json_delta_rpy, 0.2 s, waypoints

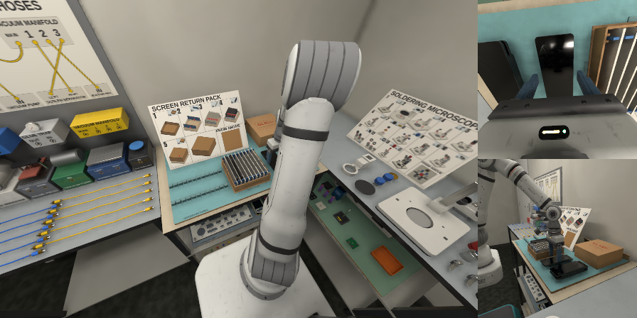R 424 -260 50, 0 1 -100, 0 100 1, 78. Base. Head -23 46. Camera -2 119 612, 64 -27 -72, -39 -92 0

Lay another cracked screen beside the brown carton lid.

{"arm": {"position": {"x": -0.9, "y": 0.4, "z": -11.2}, "rotation": {"roll": -0.1, "pitch": -0.1, "yaw": 0.0}}}
